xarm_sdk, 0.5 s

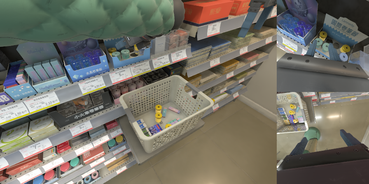R 575 -492 1376, 0 0 -100, 0 -100 0, 110. L 840 -122 1345, 82 19 -53, 22 -97 0, 39. Camera 417 97 1533, 61 -39 -69, -58 -81 -5
right.set_servo_cartesian([574.6, -492.5, 1375.9, -179.9, 0.1, 0.0])
right.set_gripper_position(850)
left.set_servo_cartesian([840.2, -121.5, 1345.2, -179.6, -57.7, 12.6])
left.set_gripper_position(303)

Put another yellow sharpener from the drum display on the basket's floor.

right.set_servo_cartesian([574.7, -492.6, 1376.1, -180.0, 0.1, 0.0])
left.set_servo_cartesian([905.0, -120.6, 1330.1, -179.7, -61.9, 21.8])
